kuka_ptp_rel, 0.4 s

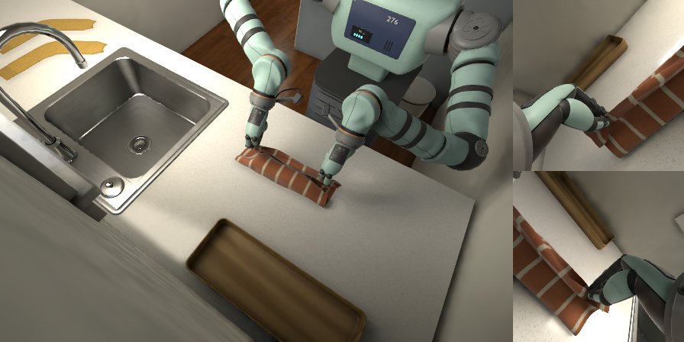R joints 102 48 -91 95 85 -69 89, 584 -70 997, -1 0 -100, 99 17 -1, 0, tips 11 29 105, 15 39 104, 3 39 106. L joints 66 39 -40 104 82 -127 110, 557 129 997, -1 0 -100, -99 -17 1, 0, tips 12 -31 105, 19 -40 105, 4 -40 106. Torso joints 244. Base. Camera 924 199 1606, -39 -31 -87, -62 78 0

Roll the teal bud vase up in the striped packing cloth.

R: PTP_REL {A1 -4.39, A2 -6.08, A3 0.62, A4 -11.47, A5 -6.41, A6 5.97, A7 -5.13}
L: PTP_REL {A1 -1.92, A2 -2.28, A3 -0.97, A4 -7.95, A5 -13.74, A6 13.07, A7 -10.83}
